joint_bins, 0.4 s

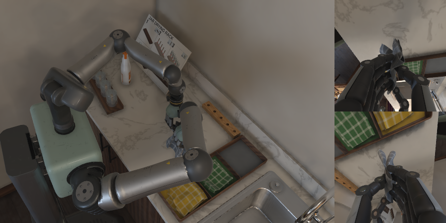R joints 118 21 -115 101 -58 23 0, 531 -29 1098, 2 21 -98, -99 12 0, 0, tips 0 -11 146, 23 1 146, 0 7 148, -23 -2 146. L joints 109 26 -104 96 -71 22 -24, 539 55 1096, -4 -22 -97, 99 -12 -1, 1, tips 0 17 145, 23 0 145, 0 -2 147, -23 3 146. Torso joints 809. Base. Camera 18 -730 2320, 33 55 -76, 90 -43 8

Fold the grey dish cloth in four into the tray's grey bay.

129 128 122 119 130 136 101 0 128 128 128 128 128 128 128 128 128 128 128 128 126 126 132 130 128 120 152 0 128 128 128 128 128 128 128 128 128 128 128 128 128 128 128 128
